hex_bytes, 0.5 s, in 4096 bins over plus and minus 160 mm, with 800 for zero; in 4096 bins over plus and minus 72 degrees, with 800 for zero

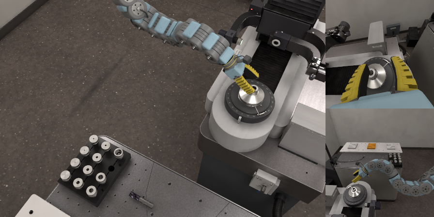R 350 968 763, 73 63 -28, -36 0 -93, 59. Base. Camera 1167, -1 83 56, 100 1 0

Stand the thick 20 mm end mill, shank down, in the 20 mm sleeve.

8008008008008008005E6BF183E685
